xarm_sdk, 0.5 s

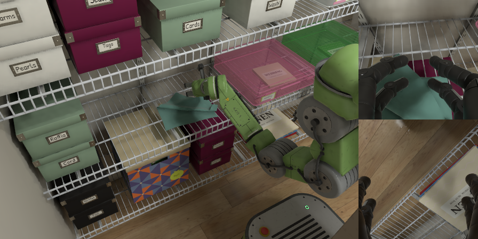R 400 -284 538, 0 0 -100, 72 69 0, 126, tips 18 -74 147, 18 74 147, -18 74 147, -18 -74 147. L 650 217 747, 79 -11 -61, -14 -99 -1, 28, tips 18 22 147, 18 -22 146, -18 -22 147, -18 22 146. Camera -180 716 1532, 63 -32 -71, -46 -89 0
right.set_servo_cartesian([399.6, -284.1, 537.5, 179.9, -0.1, 134.0])
right.set_gripper_position(850)
right.move_thumb(18.4, -73.9, 146.7)
right.move_index(18.4, 73.7, 146.7)
right.move_middle(-18.4, 73.7, 146.7)
right.move_ring(-18.4, -73.7, 146.7)
left.set_servo_cartesian([650.1, 216.8, 746.7, -179.2, -52.6, -8.7])
left.set_gripper_position(188)
left.move_thumb(18.4, 22.3, 147.0)
left.move_index(18.4, -21.7, 146.5)
left.move_middle(-18.4, -21.7, 146.7)
left.move_ring(-18.4, 22.2, 146.4)

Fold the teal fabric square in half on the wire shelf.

right.set_servo_cartesian([399.4, -284.2, 538.1, 179.9, -0.1, 134.0])
right.move_thumb(18.4, -73.8, 146.7)
right.move_index(18.4, 73.6, 146.7)
right.move_middle(-18.4, 73.6, 146.7)
right.move_ring(-18.4, -73.6, 146.7)
left.set_servo_cartesian([709.1, 257.2, 728.6, -179.7, -39.1, -11.3])
left.set_gripper_position(190)
left.move_thumb(18.4, 22.4, 146.9)
left.move_index(18.4, -21.9, 146.3)
left.move_middle(-18.4, -22.5, 146.7)
left.move_ring(-18.4, 22.1, 146.3)
